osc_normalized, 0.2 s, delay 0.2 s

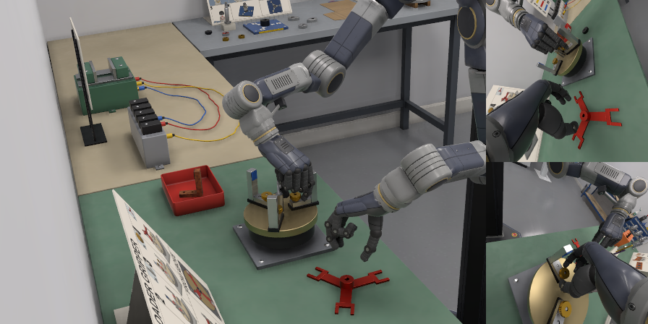R 458 108 959, 0 1 -100, -65 76 1, 16, tips 11 25 124, 19 67 125, 7 44 69, -10 41 62, -22 41 56. L 406 316 937, 26 9 -96, -58 81 -8, 46, tips 15 -16 124, 23 -77 125, 6 -77 125, -10 -41 66, -22 -39 59. Base. Camera 785 1346 1673, -15 -88 -44, -97 21 -8

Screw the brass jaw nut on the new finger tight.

[0.000, 0.000, 0.000, 0.000, 0.000, 0.000, 1.00, 0.030, 0.032, 0.001, -0.027, -0.029, -0.005, 0.000, 0.000, 0.000, 0.000, 0.000, 0.000, 0.000, 0.000, 0.000, 0.000, 0.000, 0.000, 0.000, 0.000, 0.000, 0.04, 0.000, 0.000, 0.000, 0.000, 0.000, 0.000, 0.000, 0.000, 0.000, 0.000, 0.000, 0.000, 0.000, 0.000, 0.000, 0.000, 0.000, 0.000]
